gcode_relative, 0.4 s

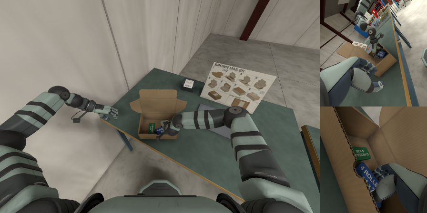R 487 -27 878, 2 -6 -100, 94 33 0, 64, tips 13 0 105, 18 77 105, 3 77 105, -10 77 102. L 483 287 1025, 1 -21 -98, -9 97 -21, 30, tips 13 -18 104, 18 -61 105, 4 -60 105, -11 -61 102. Base. Head 0 50. Camera 132 2 1558, 64 0 -77, 0 -100 0

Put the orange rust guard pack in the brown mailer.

T1 G91 G1 X-0.7 Y-1.5 Z-0.5 A0.0 B0.0 C0.0 S63.5
T2 G91 G1 X0.0 Y0.0 Z0.0 A0.0 B0.0 C0.0 S30.6
